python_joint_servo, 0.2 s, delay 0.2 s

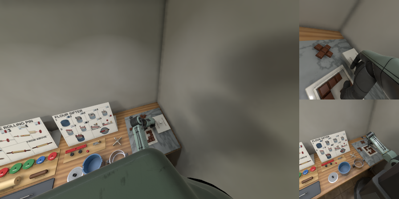R joints -86 9 94 -34 -89 60, 223 482 58, 1 -8 -100, 94 35 -2, 29, tips 22 23 129, 22 89 130, 8 52 88, -13 49 78. Torso joints 796. Base. Head 67 47. Camera 60 73 916, 26 62 -74, 92 -38 0
arm.servo_j([-1.498, 0.154, 1.633, -0.597, -1.561, 1.048])
arm.gripper.move(0.029)
arm.move_thumb(0.022, 0.023, 0.129)
arm.move_index(0.022, 0.089, 0.130)
arm.move_middle(0.008, 0.052, 0.088)
arm.move_ring(-0.013, 0.049, 0.078)
torso.move(0.796)
base.move(0.000, 0.000, 0.000)
head.move(1.176, 0.828)

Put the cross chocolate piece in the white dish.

arm.servo_j([-1.396, 0.226, 1.513, -0.308, -1.176, 0.485])
arm.move_thumb(0.022, 0.022, 0.129)
arm.move_middle(0.008, 0.053, 0.089)
arm.move_ring(-0.013, 0.048, 0.080)
head.move(1.174, 0.828)
